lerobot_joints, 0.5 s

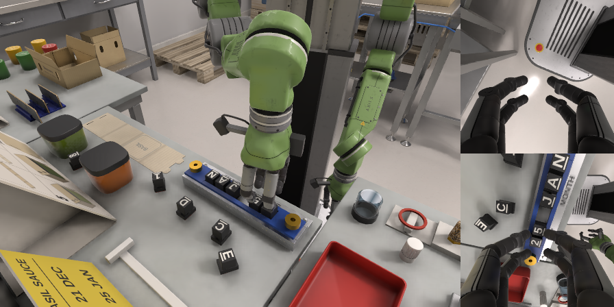R joints -35 -1 58 55 61 -149 -85, 451 65 928, -1 -1 -100, -100 -3 1, 20, tips 19 -18 147, 18 18 146, -18 18 146, -18 -18 146. L joints -4 -57 39 66 15 -56 40, 127 195 577, 0 0 -100, -93 -36 0, 30, tips 18 23 147, 18 -23 146, -18 -23 146, -18 23 146. Torso joints 736. Base. Camera 802 169 1317, -70 -34 -64, -41 91 -3
{"right_j1.pos": -35.3, "right_j2.pos": -0.6, "right_j3.pos": 58.5, "right_j4.pos": 54.8, "right_j5.pos": 60.8, "right_j6.pos": -149.0, "right_j7.pos": -85.3, "right_grip.pos": 16, "right_thumb_x.pos": 18.8, "right_thumb_y.pos": -18.1, "right_thumb_z.pos": 146.6, "right_index_x.pos": 18.4, "right_index_y.pos": 18.4, "right_index_z.pos": 146.5, "right_middle_x.pos": -18.4, "right_middle_y.pos": 18.2, "right_middle_z.pos": 146.5, "right_ring_x.pos": -18.4, "right_ring_y.pos": -18.4, "right_ring_z.pos": 146.4, "left_j1.pos": -4.1, "left_j2.pos": -56.7, "left_j3.pos": 38.8, "left_j4.pos": 66.0, "left_j5.pos": 14.9, "left_j6.pos": -56.2, "left_j7.pos": 40.5, "left_grip.pos": 24, "left_thumb_x.pos": 18.5, "left_thumb_y.pos": 23.1, "left_thumb_z.pos": 146.6, "left_index_x.pos": 18.4, "left_index_y.pos": -23.2, "left_index_z.pos": 146.4, "left_middle_x.pos": -18.4, "left_middle_y.pos": -23.2, "left_middle_z.pos": 146.4, "left_ring_x.pos": -18.4, "left_ring_y.pos": 23.3, "left_ring_z.pos": 146.5, "t1.pos": 736.4, "forward.pos": 0.0, "left.pos": 0.0, "turn_left.pos": 0.0}

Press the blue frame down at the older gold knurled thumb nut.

{"right_j1.pos": -38.3, "right_j2.pos": 11.4, "right_j3.pos": 45.3, "right_j4.pos": 57.0, "right_j5.pos": 62.3, "right_j6.pos": -150.3, "right_j7.pos": -131.8, "right_grip.pos": 16, "right_thumb_x.pos": 18.8, "right_thumb_y.pos": -18.4, "right_thumb_z.pos": 146.7, "right_index_x.pos": 18.4, "right_index_y.pos": 18.1, "right_index_z.pos": 146.2, "right_middle_x.pos": -18.4, "right_middle_y.pos": 18.1, "right_middle_z.pos": 146.5, "right_ring_x.pos": -18.4, "right_ring_y.pos": -18.7, "right_ring_z.pos": 146.9, "left_j1.pos": -4.1, "left_j2.pos": -58.4, "left_j3.pos": 41.7, "left_j4.pos": 64.8, "left_j5.pos": 14.9, "left_j6.pos": -56.0, "left_j7.pos": 40.3, "left_grip.pos": 24, "left_thumb_x.pos": 18.4, "left_thumb_y.pos": 23.4, "left_thumb_z.pos": 146.9, "left_index_x.pos": 18.4, "left_index_y.pos": -23.1, "left_index_z.pos": 147.1, "left_middle_x.pos": -18.4, "left_middle_y.pos": -23.1, "left_middle_z.pos": 147.1, "left_ring_x.pos": -18.4, "left_ring_y.pos": 23.1, "left_ring_z.pos": 147.1, "t1.pos": 732.8, "forward.pos": 0.0, "left.pos": 0.0, "turn_left.pos": 0.0}
